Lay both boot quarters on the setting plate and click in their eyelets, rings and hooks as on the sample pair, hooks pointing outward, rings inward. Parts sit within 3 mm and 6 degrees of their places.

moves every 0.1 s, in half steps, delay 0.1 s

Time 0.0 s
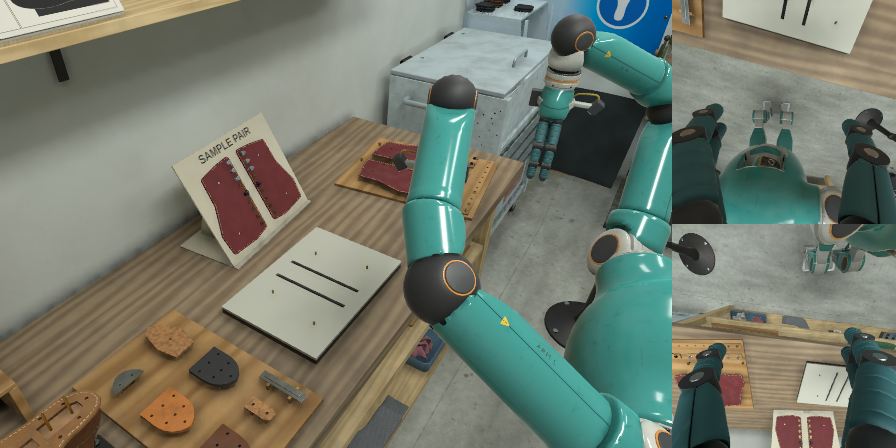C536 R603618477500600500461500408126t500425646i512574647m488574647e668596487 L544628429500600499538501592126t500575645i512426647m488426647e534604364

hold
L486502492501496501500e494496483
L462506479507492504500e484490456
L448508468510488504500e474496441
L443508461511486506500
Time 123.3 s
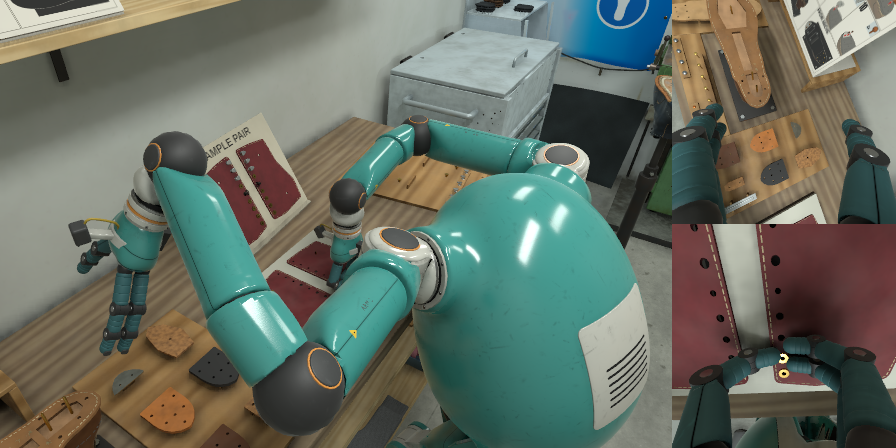C536 R506690459500600500555500584005t500487630i512508629m488510631e548628521 L421619372446582481444482581126t500575645i512426647m488426647e492607329

Rt500498500i500505501
hold
hold
R500498500
R500496500t500506500i500496501m500495500
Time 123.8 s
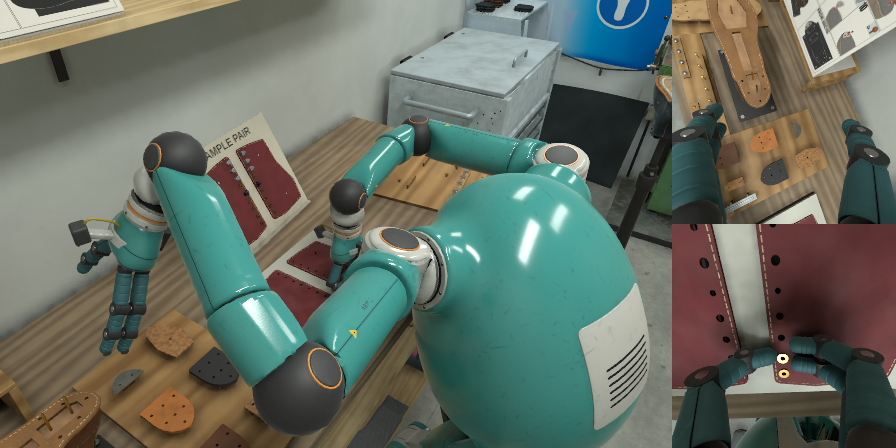C536 R506690459500600500555500584012t500484630i512513630m488514631e548629521 L421619372446582481444482580126t500575645i512426647m488426647e492607329

hold
Rt500506500i500495500m500495500
Rt500499500i500495500m500495500
Rt500499499i500495500m500497500
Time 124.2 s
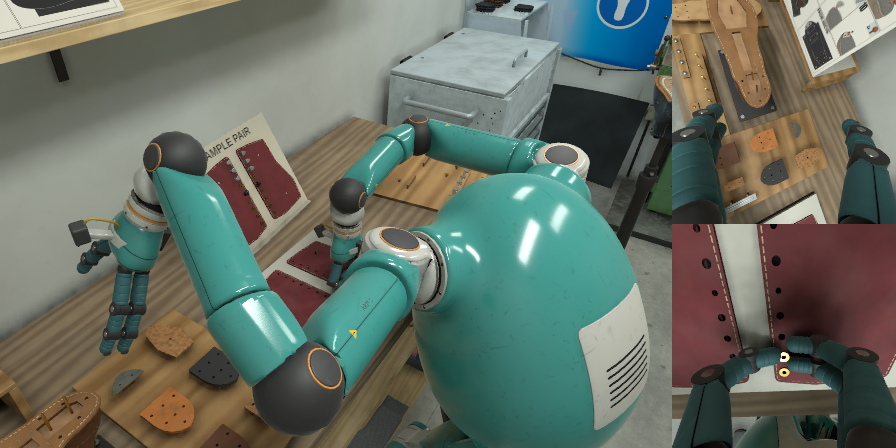C536 R506690458499600500555501584004t500489630i512510631m488510631e548628521 L421619372446582481444481580126t500575645i512426647m488426647e492607329

Rt500501499i500500499m500499499
Rt500504497i500500498m500499498
Ri500500498
Rt500504498m500497499
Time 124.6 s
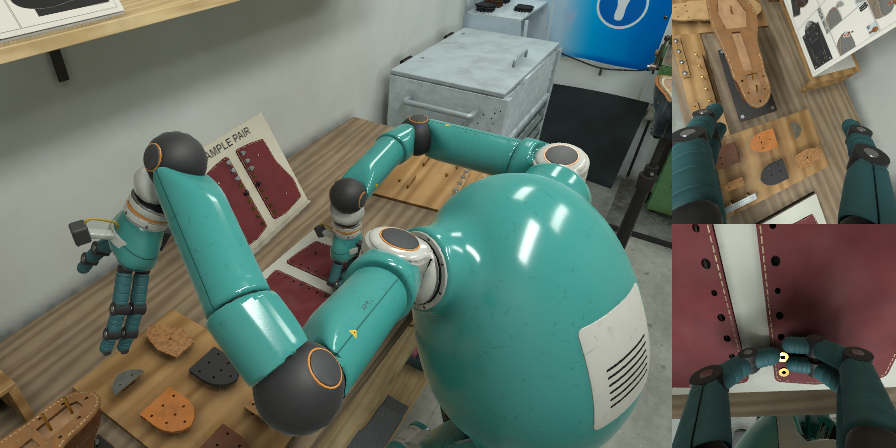C536 R506690459500600500555500584003t500488630i512507630m488509631e548628521 L421619372446582481444482581126t500575645i512426647m488426647e492607329

R500504500i500499500
R502508501m500496498
R502512501
R502514501
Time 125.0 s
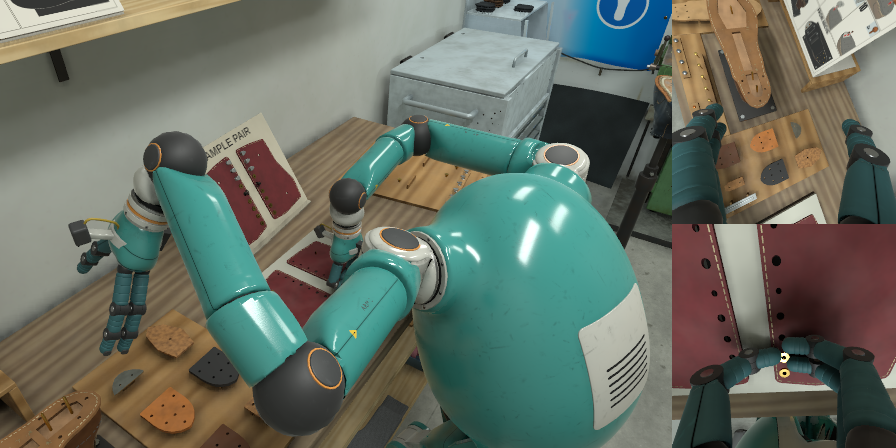C536 R506690458499600500555501584002t500488629i512506629m488510631e548629521 L421619372446582481444481580126t500575645i512426647m488426647e492607329

R502514501
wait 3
R501506502
R501500502
R502496501
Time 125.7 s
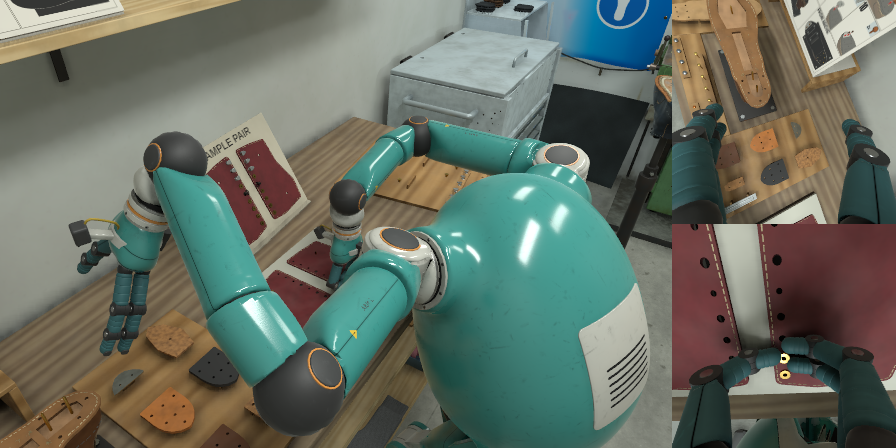C536 R506690458499600499555501584002t500488629i512506629m488510630e548629521 L421619372446582481444482581126t500575645i512426647m488426647e492607329

R502494501
R502492501
hold
hold
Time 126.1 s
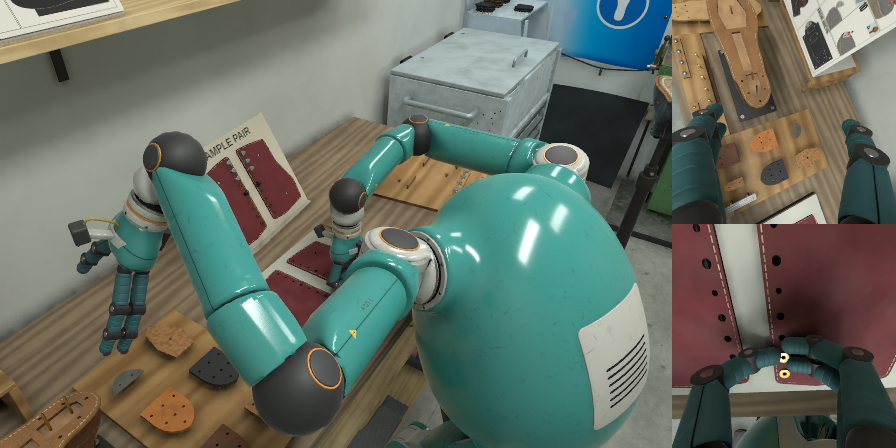C536 R506689458500600500555501584002t500488630i512506629m488510631e548628521 L421619372446582481444482580126t500575645i512426647m488426647e492607329

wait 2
R502502501
R502504501
R502504501
R502504501t500503499m500498499
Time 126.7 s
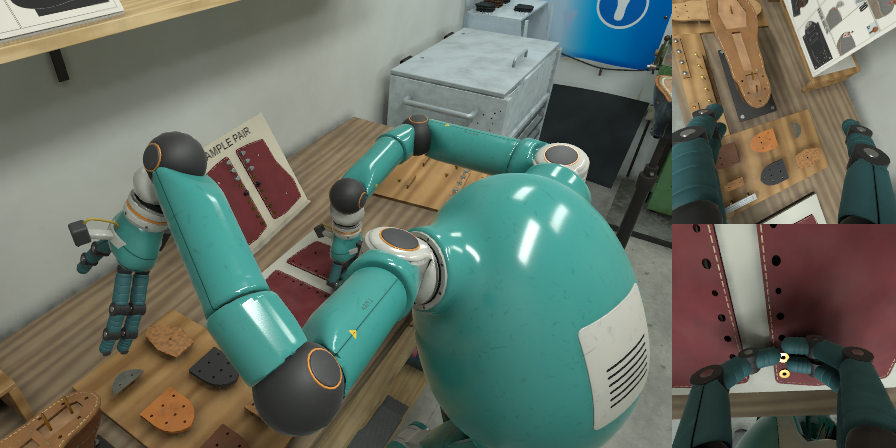C536 R506690458499600500555501583002t500488630i512506629m488510631e548628521 L421619372446582481444481580126t500575645i512426647m488426647e492607329

Rt500501500m500499500
Rt500499500i500501500m500501500
Rt500498500i500502500m500503500
Rt500496500i500504500m500504500
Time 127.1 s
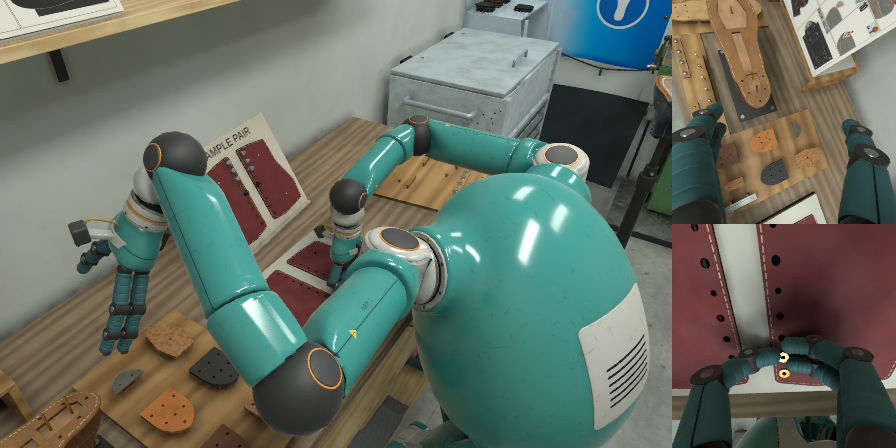C536 R506690459500600500555500584003t500488630i512506629m488510631e548628521 L421619372446582481444482580126t500575645i512426647m488426647e492607329

Rt500495500i500505500m500505500
Rt500493500i500508501m500506500
Rt500494500i500507501m500504500
Rt500495500
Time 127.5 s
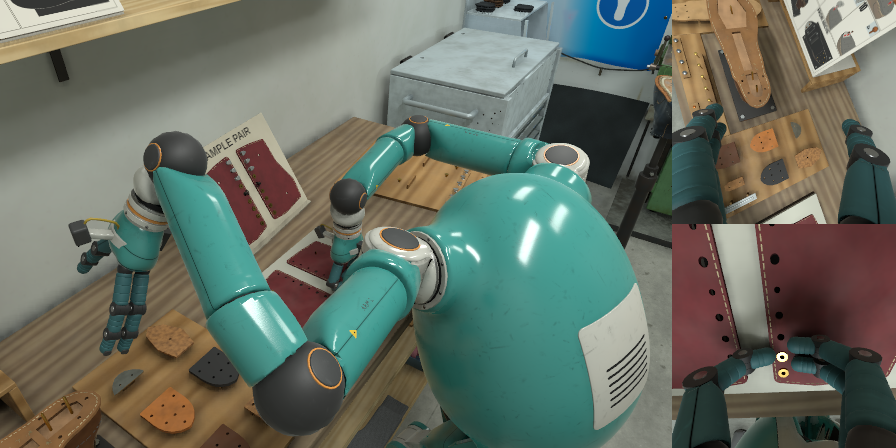C536 R506690459500600500555500584015t500482630i512513630m488515631e548629521 L421619372446582481444482581126t500575645i512426647m488426647e492607329

Ri500503501
R500498500t500501500
R500494500t500503500
R500488500
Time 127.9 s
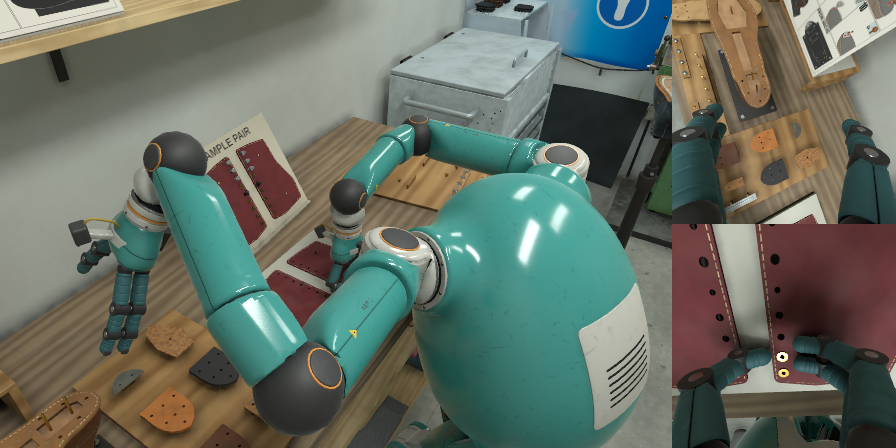C536 R506690459500600500555500584020t500479630i512516631m488517631e548628521 L421619372446582481444482580126t500575645i512426647m488426647e492607329

R500474500
R499460502t500498500i500503500m500503500
R504460514
R511468532i500503500
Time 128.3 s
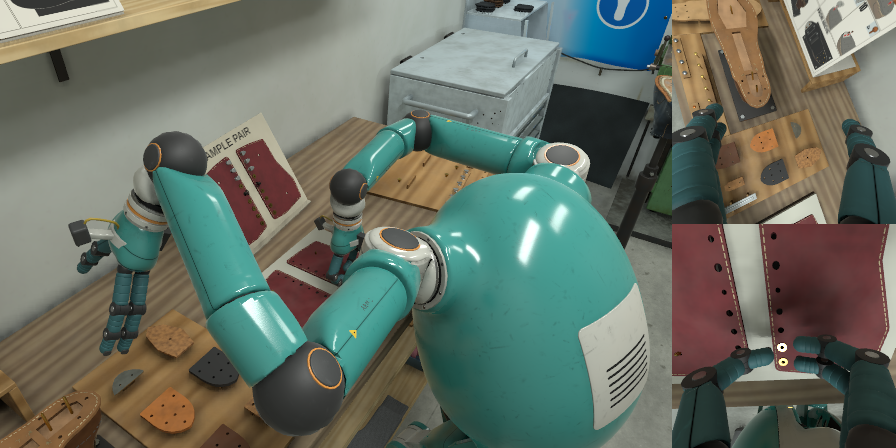C536 R506683459499600500555501584020t500481630i512518631m488518631e548625521 L421619372446582481444481580126t500575645i512426647m488426647e492607329

R524480563
R531490588
R536496608
R539498619
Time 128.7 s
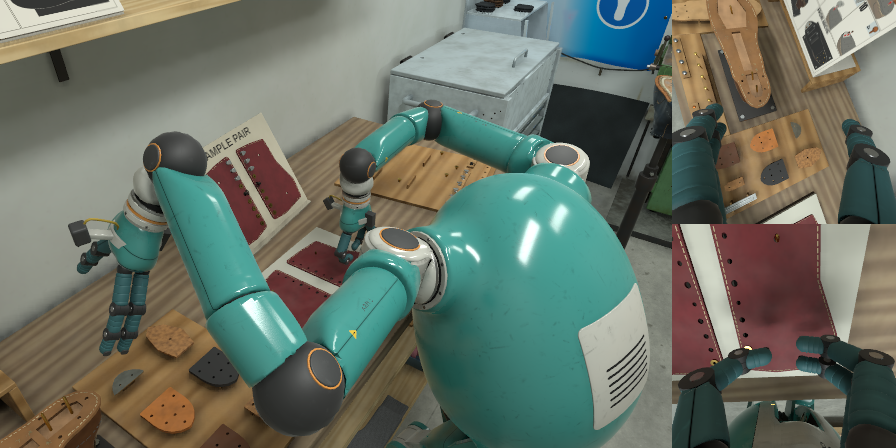C536 R512680474499600500555501584023t500479630i512520631m488520631e556623531 L421619372446582481444481581126t500575645i512426647m488426647e492607329

R540502622
R540502622
R538502621
R538502621e593494539
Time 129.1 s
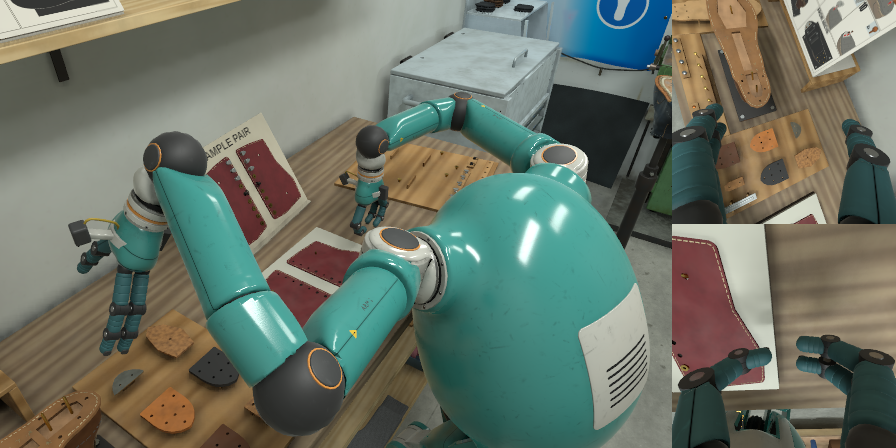C536 R521680501499600499555501584023t500479630i512520631m488520631e577624546 L421619372446582481444481581126t500575645i512426647m488426647e492607329

R540500622e589490530
R540498622
R542500620
R542500620
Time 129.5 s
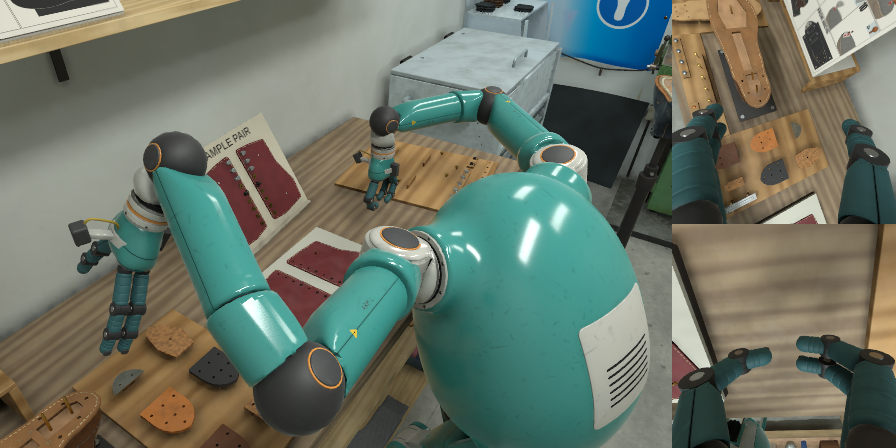C536 R531680531499600499555501584023t500479630i512520631m488520631e602623554 L421619372446582481444481580126t500575645i512426647m488426647e492606329

R540498620
R540498622
R540500622
R539504619
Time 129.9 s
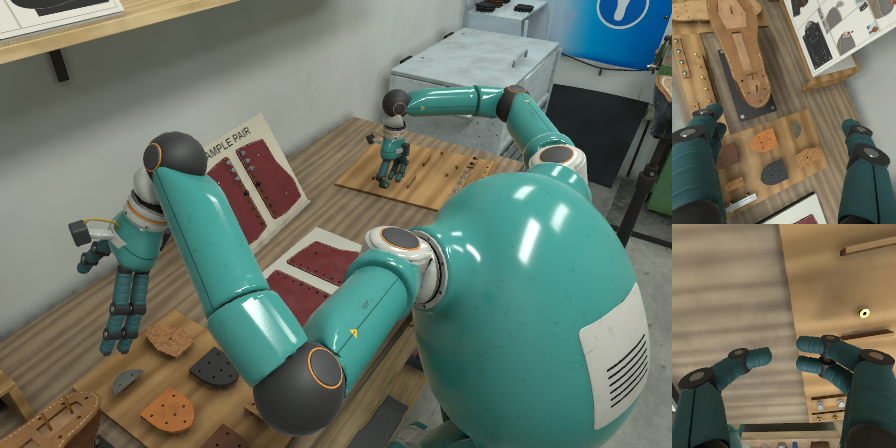C536 R539679554499600499555501584023t500479630i512520631m488520631e612623555 L421619372446582481444481581126t500575645i512426647m488426647e492606329

R535510604
R529520581
R519526556
R511532534
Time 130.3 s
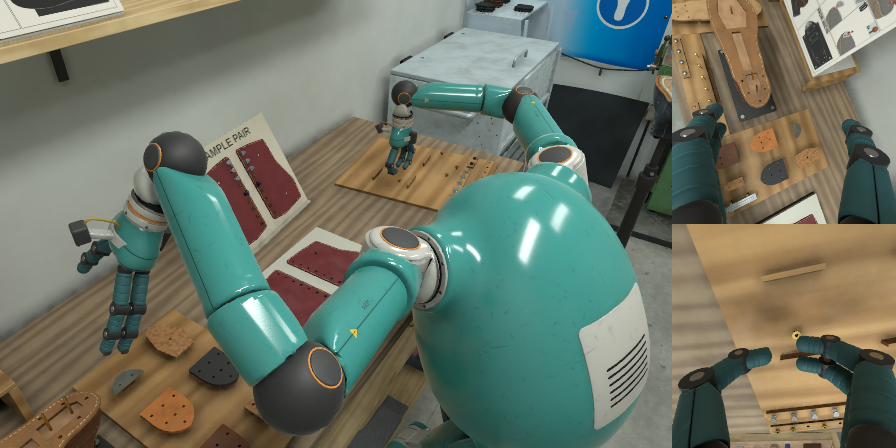C536 R546682574499600499555501584023t500479630i512520631m488520631e618624555 L421619372446582481444481580126t500575645i512426647m488426647e492606329

R504528516e500504500
R501520504
R500512500
R500508500
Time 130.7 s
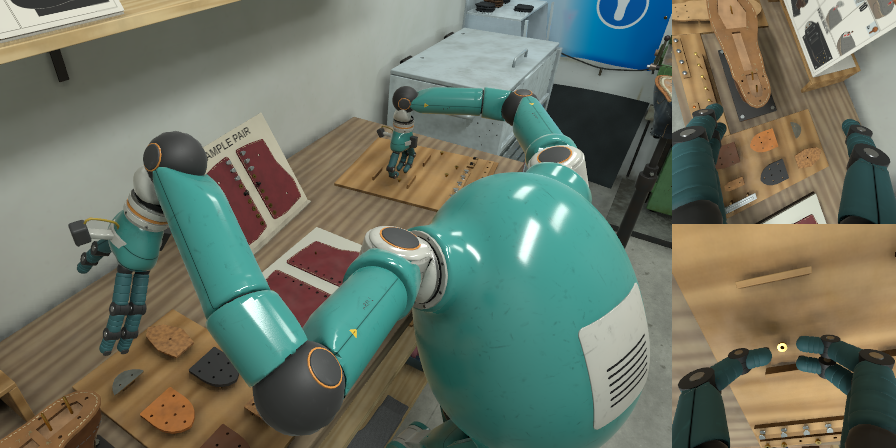C536 R547688577500600500555501584023t500479630i512520631m488520631e618625555 L421619372446582481444481580126t500575645i512426647m488426647e492606329

R500504500
hold
hold
hold
R498508499t500502499i500499499m500499499
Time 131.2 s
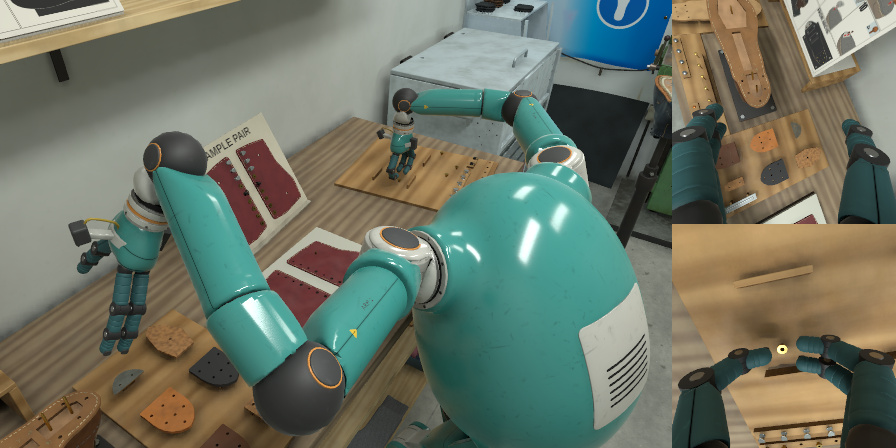C536 R547689577500600500555500584023t500479630i512520631m488520631e618626555 L421619372446582481444482580126t500575645i512426647m488426647e492606329

R496514499t500504499i500497499m500497499
R496516499t500502500i500499500m500499500
R498512499t500502499i500498499m500498499
R498508499t500502499m500498499
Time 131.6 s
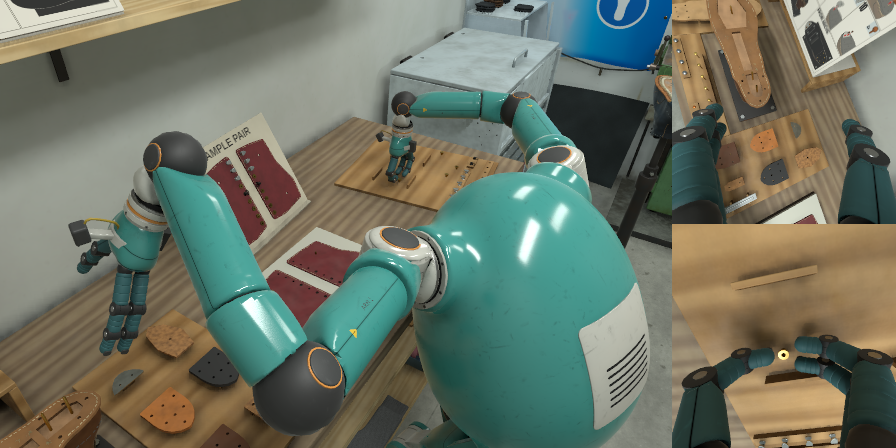C536 R546692577500600500555500584019t500482629i512518630m488518630e617627555 L421619372446582481444482581126t500575645i512426647m488426647e492606329

R498504499i500498499
hold
Rt500500501i500498501m500499501
R500500500i500500501m500500501
Ri500499501m500499501
Rt500501500i500499500m500499500
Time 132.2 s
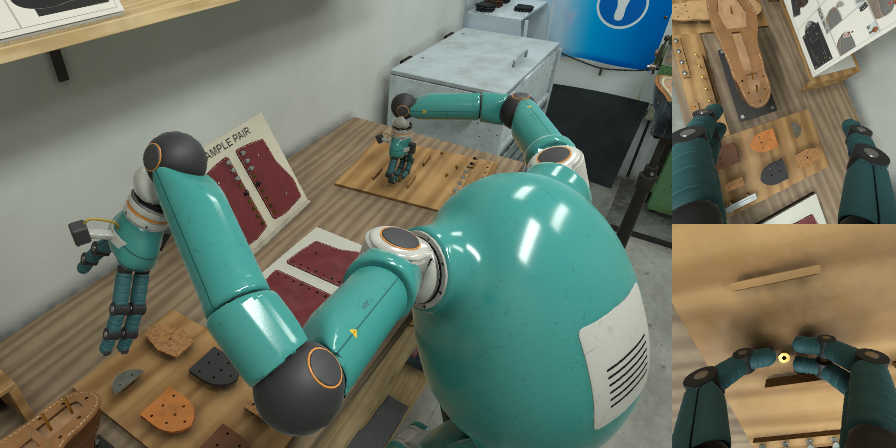C536 R546692577500600500555500584016t500483630i512516631m488516631e617628555 L421619372446582481444482580126t500575645i512426647m488426647e492606329

Rt500499500i500500501m500500501
Rt500500501i500499500
hold
Rt500504500i500496500m500495500
Rt500505500i500495500
Ri500495500m500494499
Rt500504500i500495500m500494500
Rt500503500i500495500m500495500
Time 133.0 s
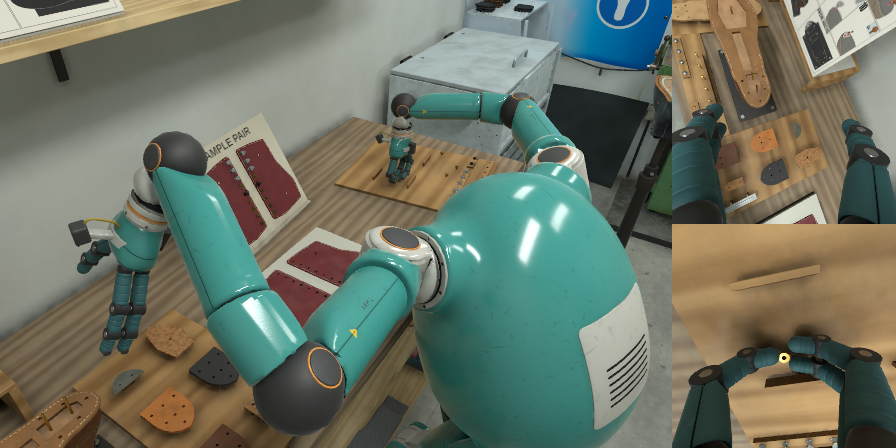C536 R546692577500600500555500584007t500487630i512512631m488512631e617628555 L421619372446582481444482580126t500575645i512426647m488426647e492606329

Rt500504500i500495500m500495500
Rt500499500i500498500m500499500
R500498500t500501498i500500499m500498498
R500496500
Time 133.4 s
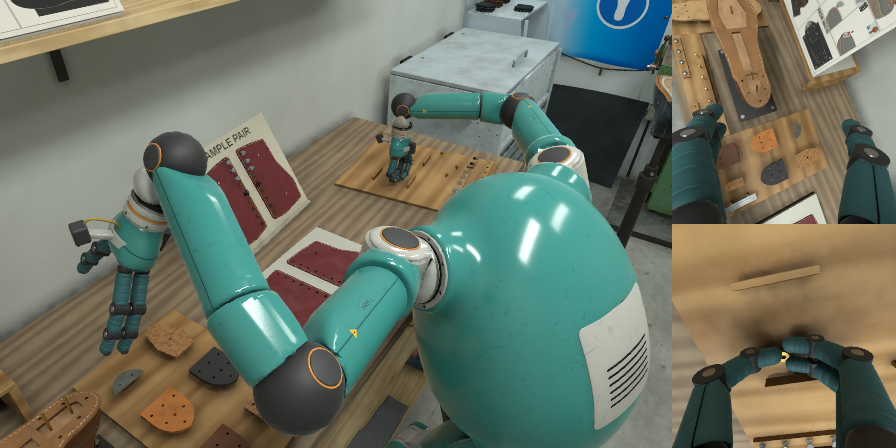C536 R546692577499600500555500584001t500489630i512507631m488509632e617628555 L421619372446582481444481580126t500575645i512426647m488426647e492606329

R500490500t500503498i500499499m500497498
R500486500m500497499
R500486500
R500488500
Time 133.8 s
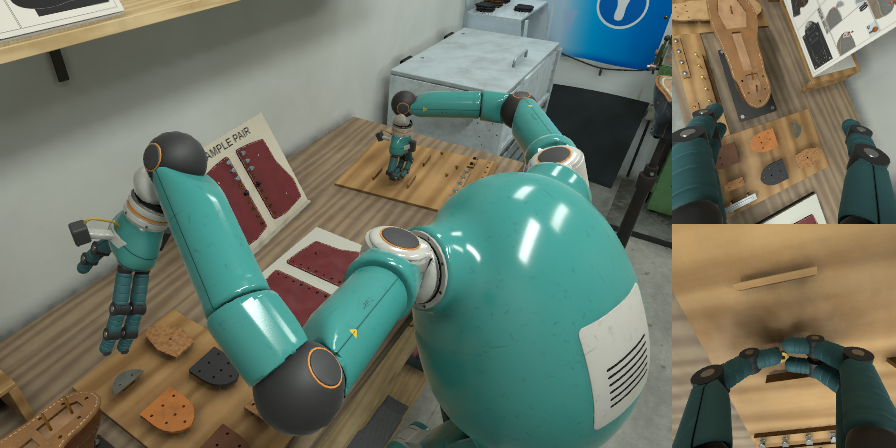C536 R546690577499600500555500584001t500489629i512506630m488508631e617627555 L421619372446582481444482580126t500575645i512426647m488426647e492606329

R500492500
hold
hold
hold
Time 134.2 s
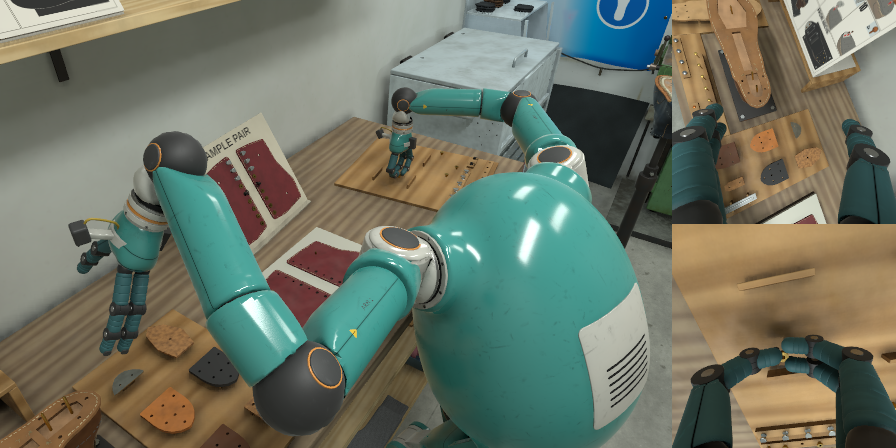C536 R546688577500600500555501584000t500489629i512506629m488508631e617626555 L421619372446582481444482580126t500575645i512426647m488426647e492606329

R500482500
R501464498
R494460486
R489470468
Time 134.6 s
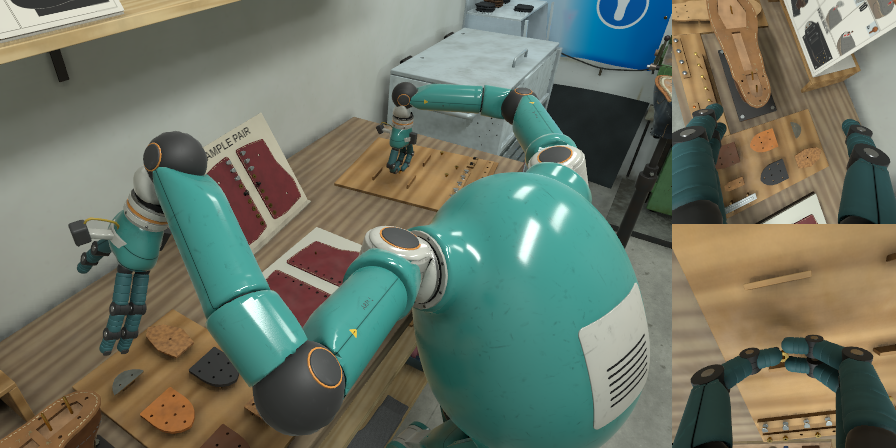C536 R546683577499600500555500584000t500489629i512506629m488508631e617624555 L421619372446582481444481580126t500575645i512426647m488426647e492606329

R478480440
R469490414
R462498393
R457500382
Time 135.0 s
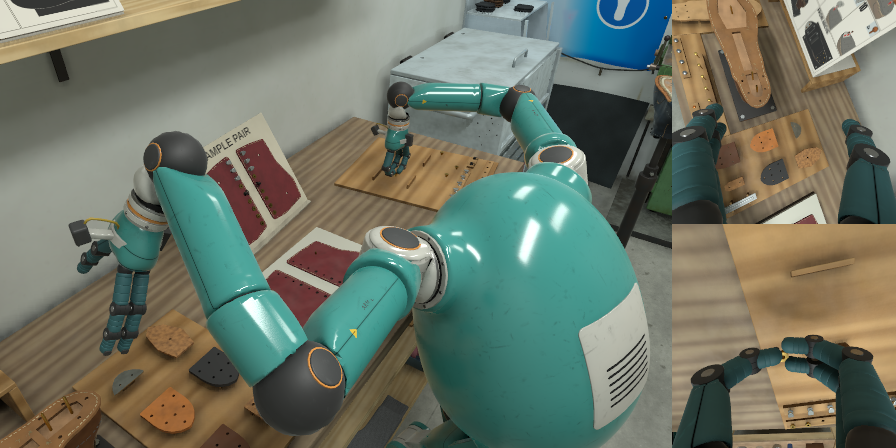C536 R540680562499600500555500584000t500489629i512506629m488508631e615623555 L421619372446582481444482580126t500575645i512426647m488426647e492606329

R457500382e449498498
R457500382e441498496
R457500382e432502491
R457500382e427504487
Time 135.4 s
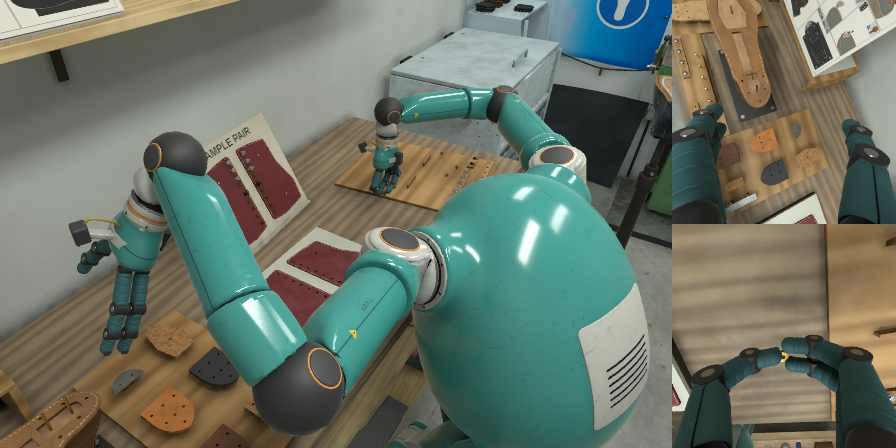C536 R531680536500600500555500584000t500489629i512506629m488508631e605623555 L421619372446582481444482581126t500575645i512426647m488426647e492607330

R458502380e418504481
R459502382e412502473
R458496380
R458500378
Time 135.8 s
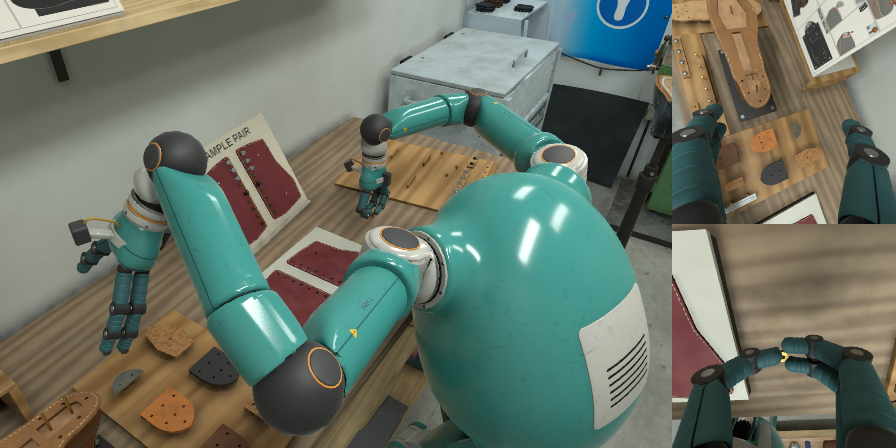C536 R521680510500600500555500584000t500489629i512506629m488508631e587623551 L421619372446582481444482580126t500575645i512426647m488426647e492606329

R456500379
R455500381
R456500379
R457500382
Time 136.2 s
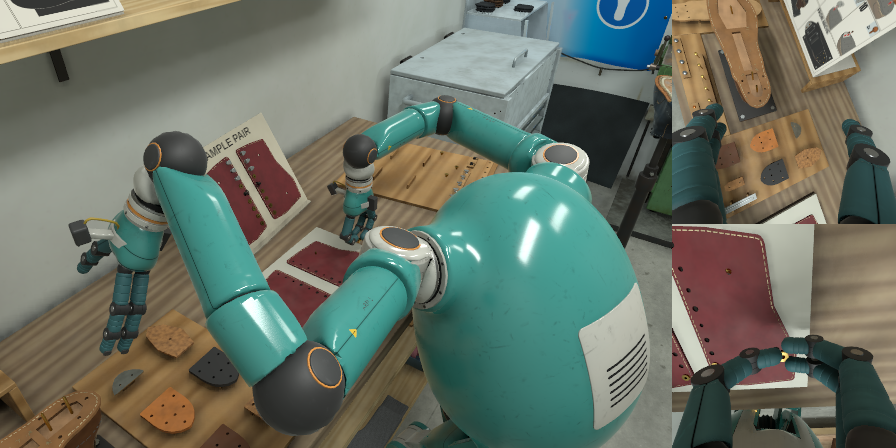C536 R510680480500600500555500584000t500489629i512506629m488508631e561623535 L421619372446582481444482580126t500575645i512426647m488426647e492606329

R457500382
R456502383
R463508398
R471516419
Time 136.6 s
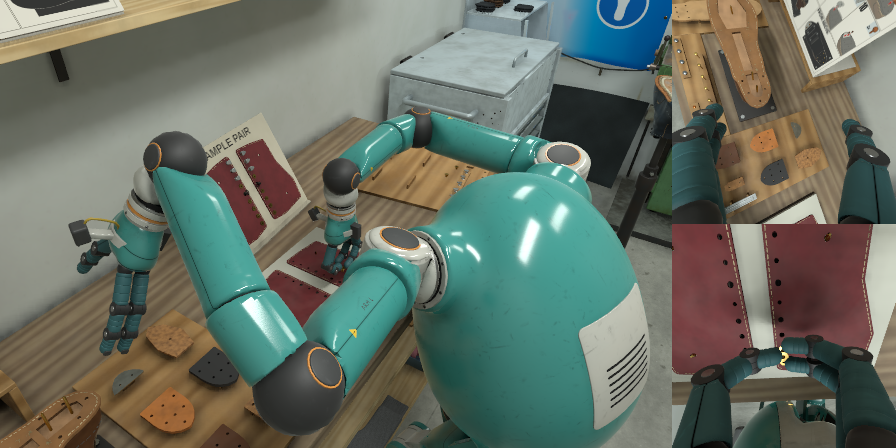C536 R502680458500600500555500584000t500489629i512506629m488508631e548623521 L421619372446582481444482580126t500575645i512426647m488426647e492606329

R481524444
R487528465
R494526484
R499522496
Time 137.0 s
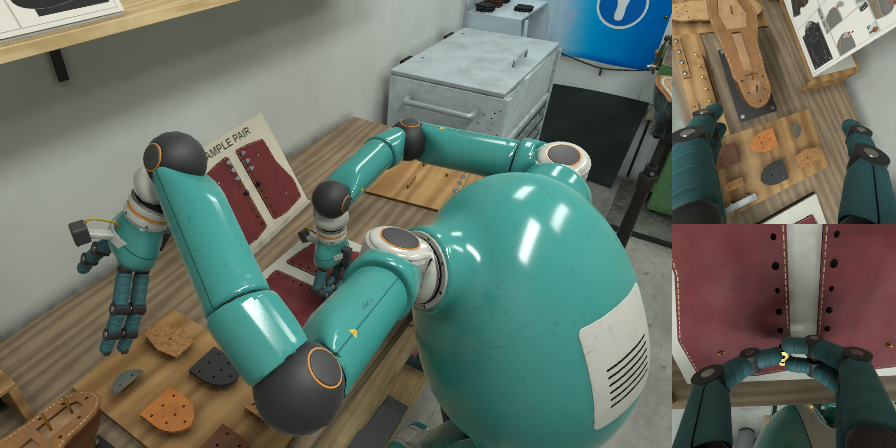C536 R498686447500600500555500584000t500489629i512506629m488508631e540626508 L421619372446582481444482581126t500575645i512426647m488426647e492606329

R499514502
R499508502
hold
hold
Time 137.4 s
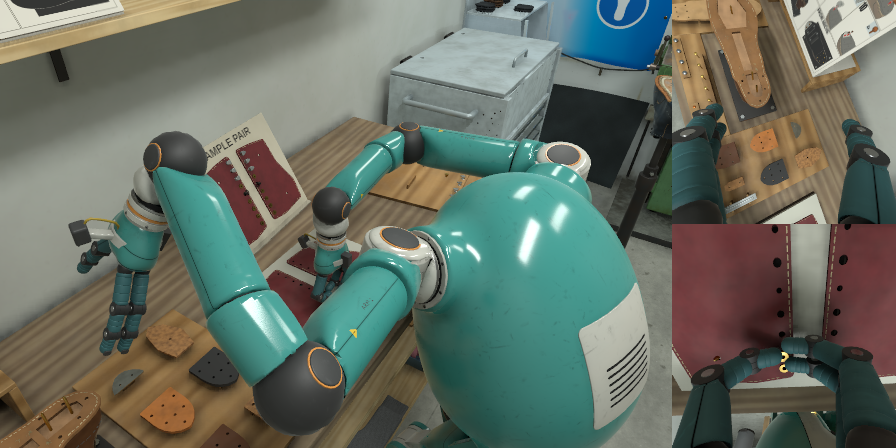C536 R498688447500600500555500584000t500489629i512506629m488508631e541627509 L421619372446582481444481581126t500575645i512426647m488426647e492606329

R502500501
Rt500501500m500497498
R500500500
hold
Rt500502499m500496498
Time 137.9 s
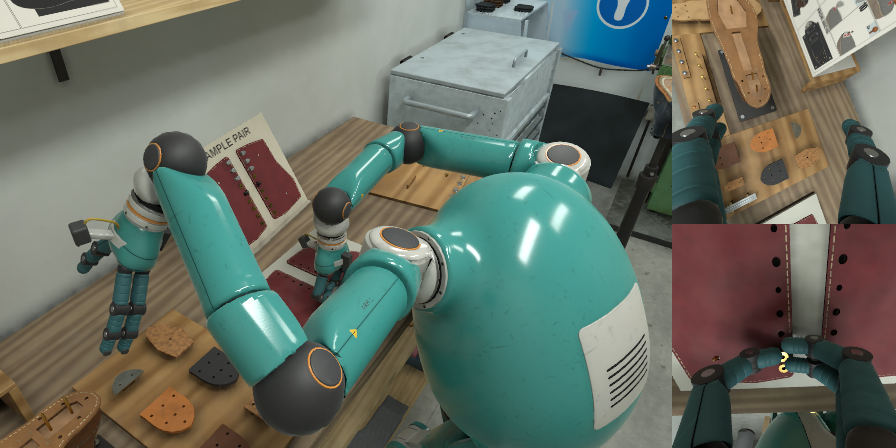C536 R498688447500600500555501584000t500489630i512506629m488508631e541627509 L421619372446582481444481580126t500575645i512426647m488426647e492606329

R502502501t500503499i500499500
R502504499
R502506499t500503498
R502506499
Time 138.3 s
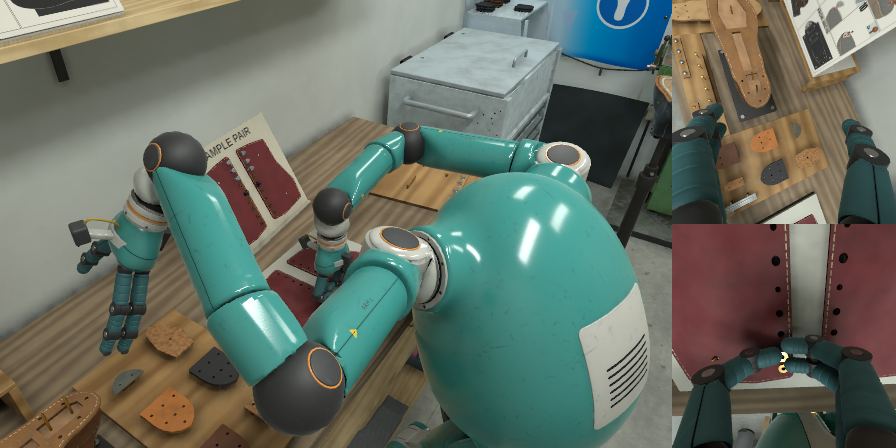C536 R499688447500600500555500584000t500489630i512505629m488507630e541628509 L421619372446582481444481580126t500575645i512426647m488426647e492606329

R500504500
R500504500
hold
hold
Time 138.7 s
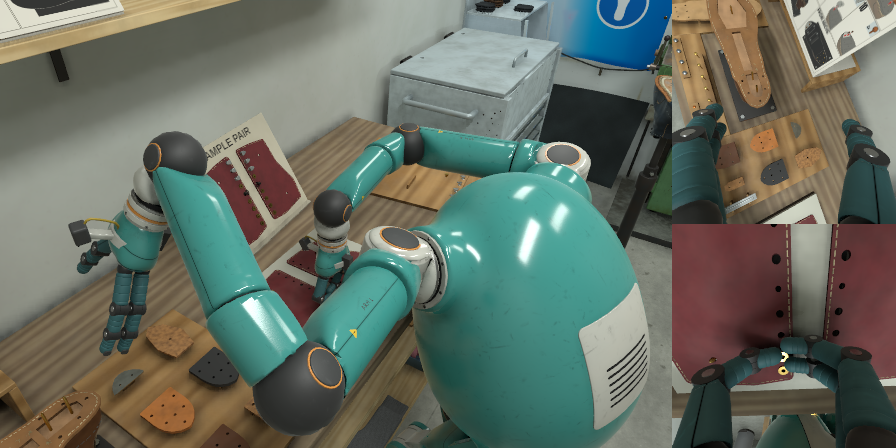C536 R499690447500600500555500584000t500489630i512505629m488507631e541628509 L421619372446582481444482580126t500575645i512426647m488426647e492606329

hold
R500502500
R500504500t500502499m500497499
R500504500t500501500m500499500
Rt500499500i500501500m500501500
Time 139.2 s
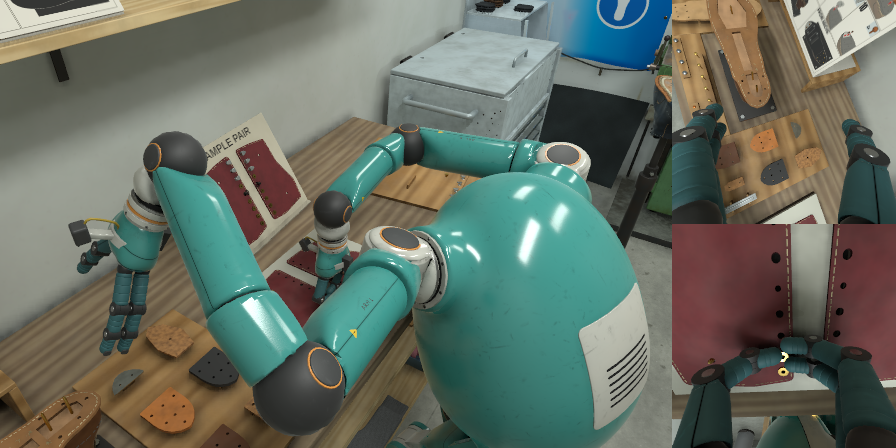C536 R499690447500600500555500584000t500489630i512505629m488507631e541628509 L421619372446582481444482580126t500575645i512426647m488426647e492606329

Rt500497500i500503500m500502500
Rt500496500i500504500m500504500
Rt500495500i500505500m500505500
Rt500496500i500507501m500505500
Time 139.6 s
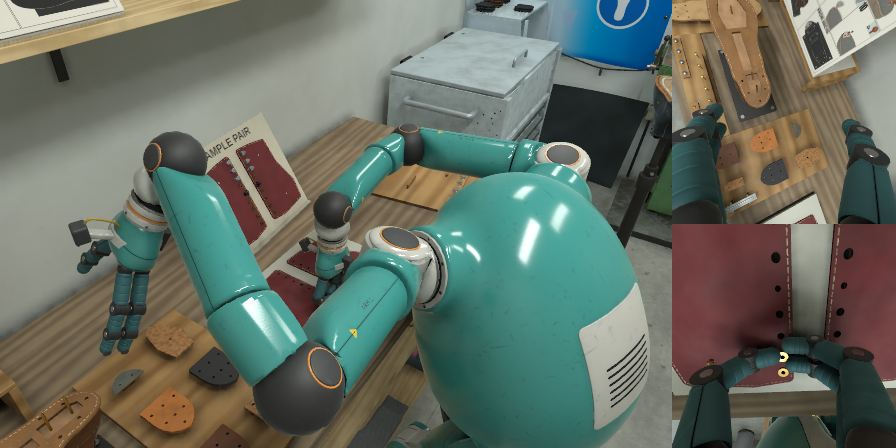C536 R499690447500600500555500584004t500487630i512507629m488509631e541629509 L421619372446582481444482581126t500575645i512426647m488426647e492606329

Rt500497500
hold
hold
Rt500501500
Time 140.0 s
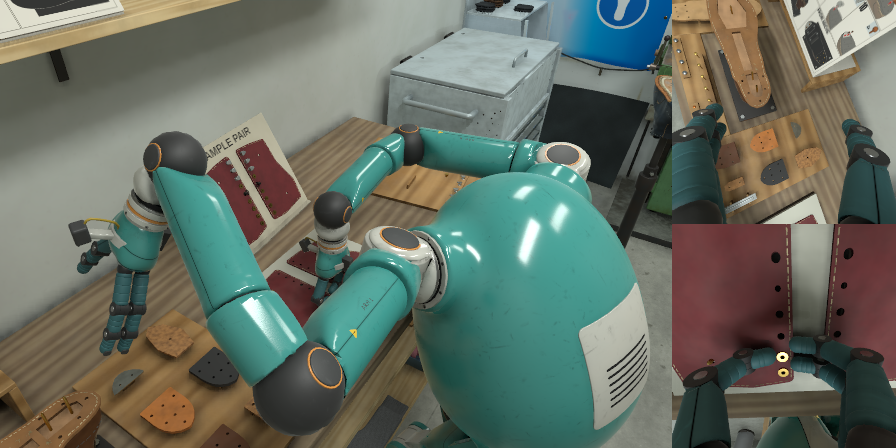C536 R499690447500600500555500584013t500483630i512514630m488514631e541629509 L421619372446582481444482580126t500575645i512426647m488426647e492606329

R500498500
R500496500t500505500i500496500m500496500
Rt500506500i500495500m500495500
Rm500495500
Rt500499500i500495500m500495500
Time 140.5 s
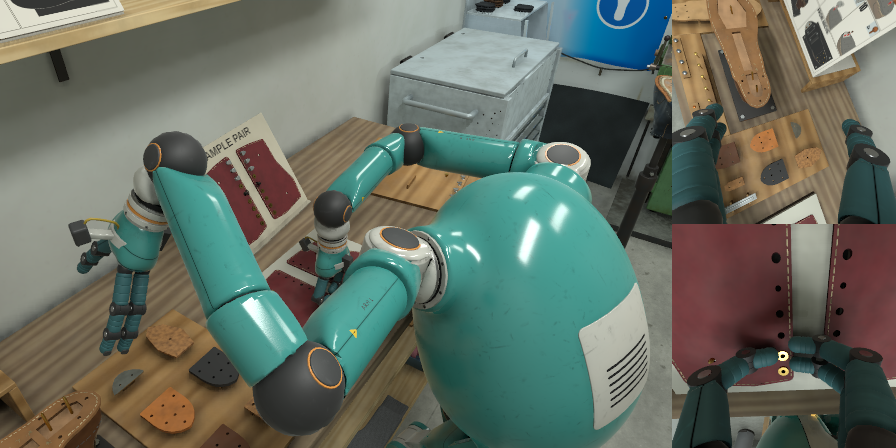C536 R499690447499600500555501584006t500487630i512511631m488511631e541628509 L421619372446582481444481580126t500575645i512426647m488426647e492606329

Ri500495500m500495500
Ri500495500m500500499
Rt500503498i500500499m500499498
Rt500505497i500500498m500499498
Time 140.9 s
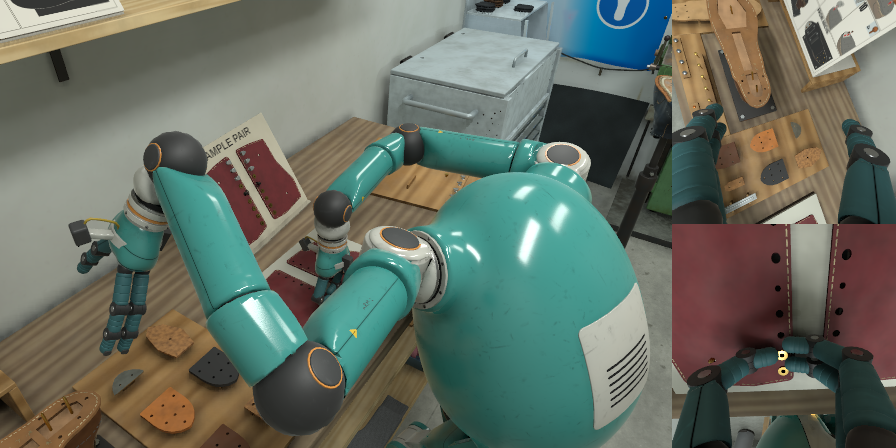C536 R499690447500600500555500584004t500486630i512505631m488508631e541628509 L421619372446582481444482581126t500575645i512426647m488426647e492606329

Rt500505498i500500499m500497499
R500504500t500504499
R500508500t500503500i500501501
R500512500
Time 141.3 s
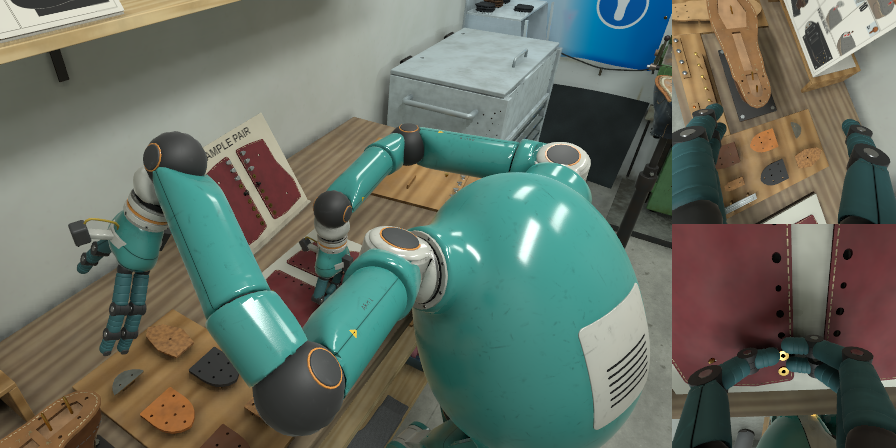C536 R499690447499600500555501584003t500488629i512506629m488509631e541628509 L421619372446582481444481580126t500575645i512426647m488426647e492606329

R499514502
R501514502t500502499m500497499
Ri500499500
Rt500503499
hold
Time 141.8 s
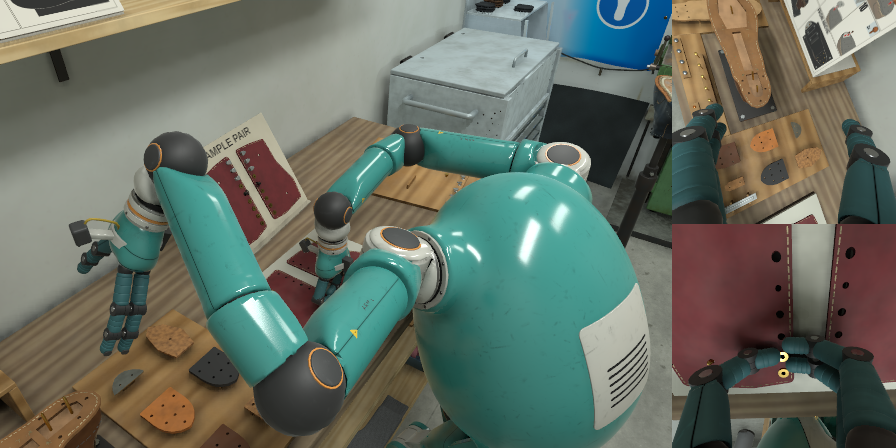C536 R499691447499600500555501584002t500488629i512506630m488509630e541629509 L421619372446582481444481580126t500575645i512426647m488426647e492606329

R499506502
R499500502
R499496502
R500494500
R500494500m500496498
R500496500
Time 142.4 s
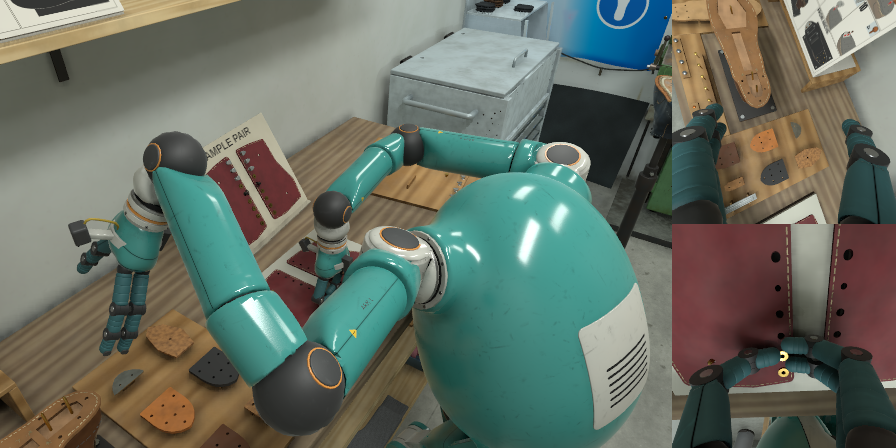C536 R499690447500600500555500584002t500488630i512506630m488509631e541628509 L421619372446582481444482581126t500575645i512426647m488426647e492606329

hold
hold
hold
R500502500
R500504500
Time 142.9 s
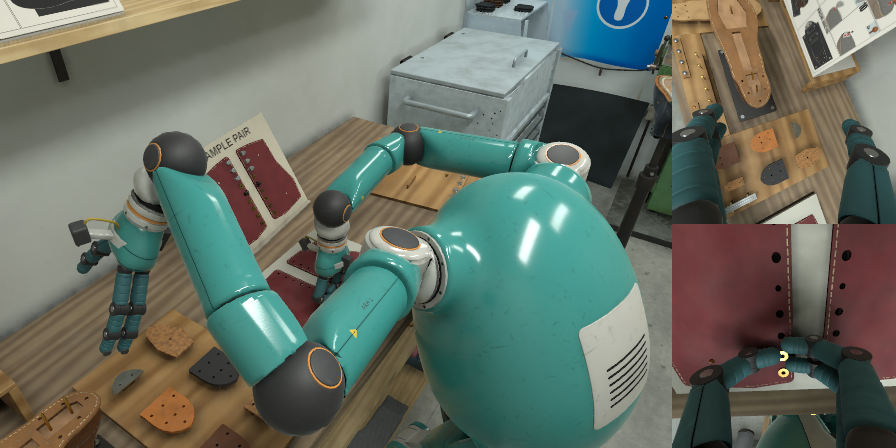C536 R499689447500600500555500584002t500488630i512506630m488508631e541628509 L421619372446582481444481580126t500575645i512426647m488426647e492606329

R500504500
R500504500m500497499
Rt500501500m500499500
Rt500499500i500501500m500501500
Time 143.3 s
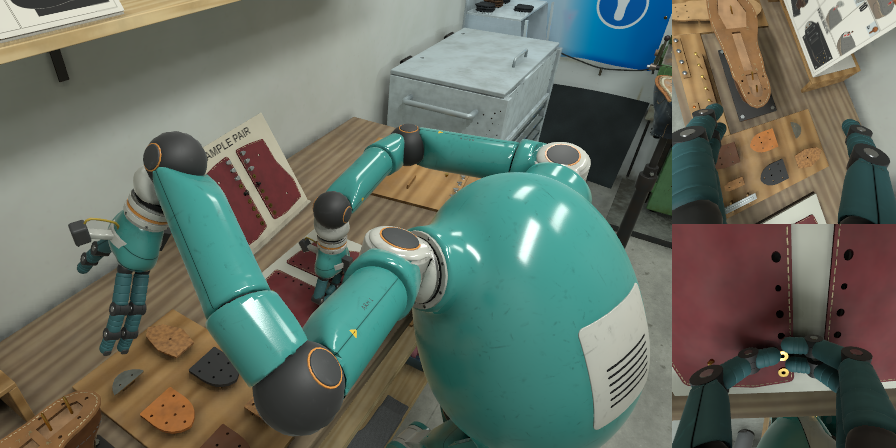C536 R499690447500600500555500584002t500488630i512506630m488509631e541628509 L421619372446582481444481580126t500575645i512426647m488426647e492606329

Rt500497500i500503500m500502500
Rt500496500i500504500m500504500
Rt500495500i500505500m500505500
Rt500492501i500509500m500508500
Rt500492501i500508501m500507500
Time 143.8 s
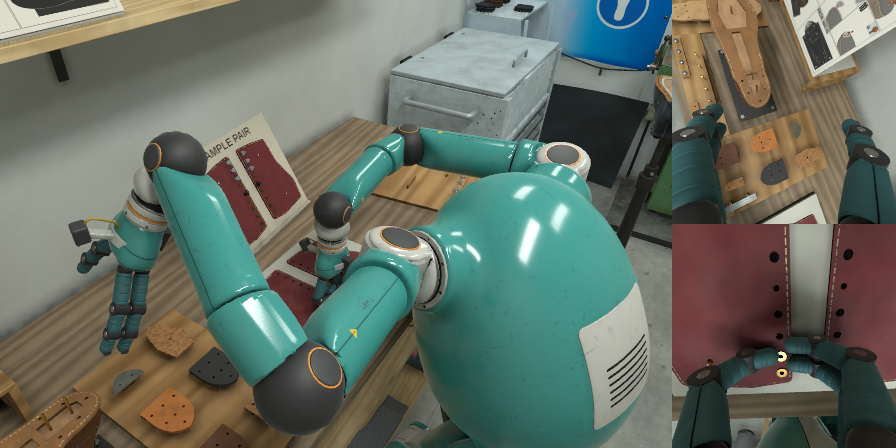C536 R499690447500600500555500584007t500486629i512509630m488511630e541629509 L421619372446582481444482581126t500575645i512426647m488426647e492606329

Rt500492502m500506501
Rt500492501m500502500
hold
R499492498m500499500
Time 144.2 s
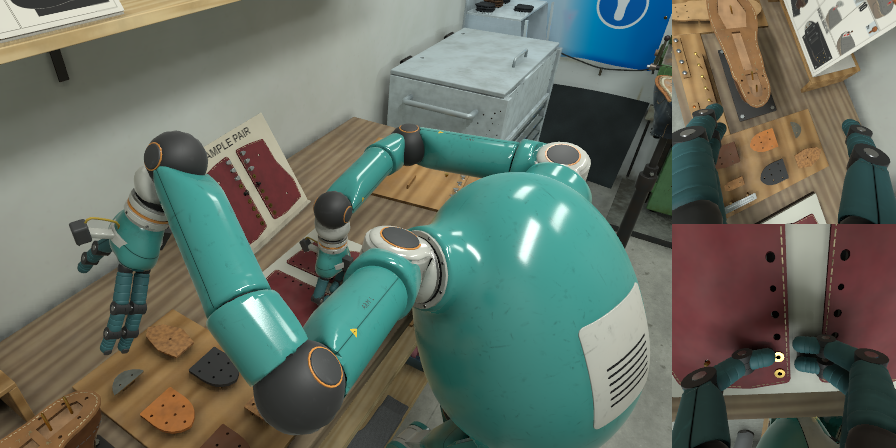C536 R499690447499600500555501584021t500479629i512517631m488518631e541629509 L421619372446582481444482581126t500575645i512426647m488426647e492606329

R500486500t500498501
R500472500t500504500
R501460502t500502500i500503500m500503500
R508460515m500503500
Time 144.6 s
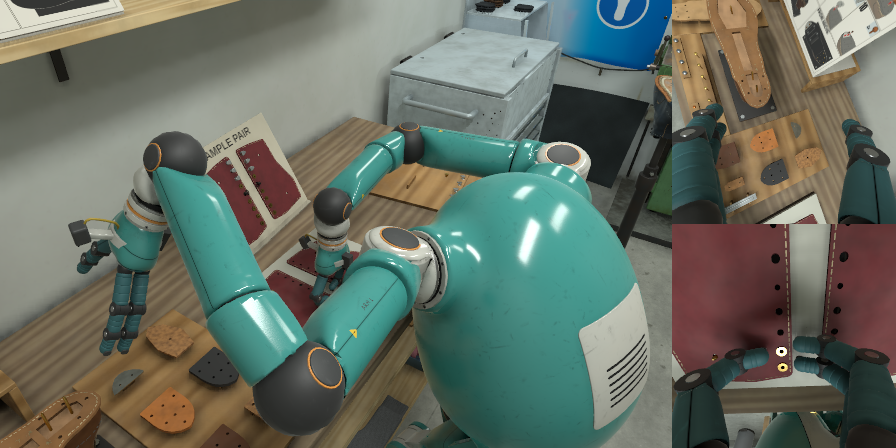C536 R499687447499600500555501584023t500477630i512517631m488517631e541627509 L421619372446582481444482580126t500575645i512426647m488426647e492606329

R518468530
R532482555
R546492578
R556498595
